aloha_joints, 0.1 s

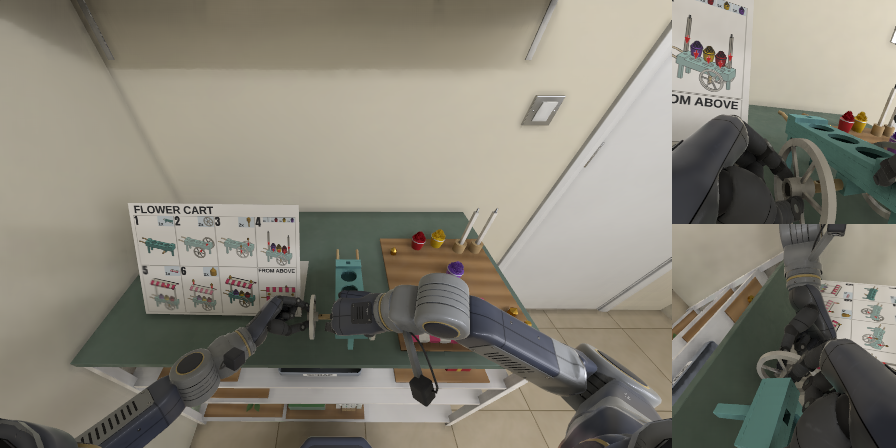R joints 49 54 -86 130 55 -73 -23, 346 -29 118, 36 0 -93, 2 100 1, 45, tips 15 3 124, 16 82 126, 7 45 63, -10 43 56, -22 41 51. L joints 100 50 -135 115 142 -4 -55, 393 69 72, 19 -84 -51, -94 -1 -34, 7, tips 15 -31 124, 16 -60 125, 7 -45 63, -10 -43 56, -22 -42 51. Torso joints 539. Base. Head 0 41. Camera 116 0 608, 75 0 -66, 0 -100 0
[1.744, 0.876, -2.352, 2.005, 2.475, -0.071, -0.956, 0.07, 0.015, -0.031, 0.124, 0.016, -0.060, 0.125, 0.007, -0.045, 0.063, -0.010, -0.043, 0.056, -0.022, -0.042, 0.051, 0.862, 0.934, -1.508, 2.277, 0.959, -1.276, -0.398, 0.47, 0.015, 0.003, 0.124, 0.016, 0.082, 0.126, 0.007, 0.045, 0.063, -0.010, 0.043, 0.056, -0.022, 0.041, 0.051, 0.539, 0.000, 0.000, 0.000, 0.000, 0.721]

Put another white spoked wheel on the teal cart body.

[1.735, 0.869, -2.356, 2.006, 2.470, -0.057, -0.956, 0.00, 0.017, -0.044, 0.120, 0.018, -0.047, 0.121, 0.006, -0.044, 0.063, -0.010, -0.043, 0.056, -0.021, -0.041, 0.052, 0.861, 0.934, -1.507, 2.278, 0.957, -1.278, -0.394, 0.31, 0.017, 0.025, 0.123, 0.017, 0.060, 0.122, 0.007, 0.045, 0.063, -0.010, 0.043, 0.056, -0.021, 0.041, 0.051, 0.539, 0.000, 0.000, 0.000, 0.000, 0.722]
